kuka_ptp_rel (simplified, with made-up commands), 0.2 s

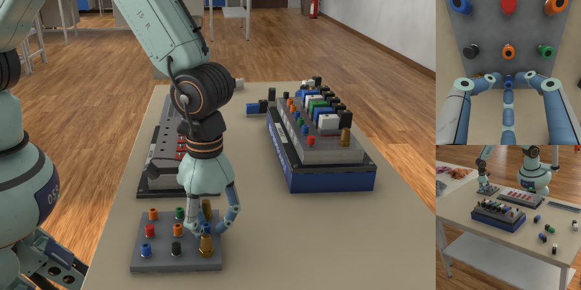R joints 30 32 105 7 36 -92, 404 -247 856, 0 0 -100, 55 83 0, 26, tips 0 -21 146, 18 11 146, -18 11 147. Torso joints 255. Base. Camera 381 -812 1294, 7 89 -44, 100 -9 -2

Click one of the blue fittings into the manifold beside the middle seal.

GRIP(24.6)
SET_thumb({thumb_x 0.0, thumb_y 2.5, thumb_z 0.0})
SET_index({index_x -1.7, index_y -1.0, index_z -0.1})
SET_middle({middle_x 3.0, middle_y -1.9, middle_z 0.3})
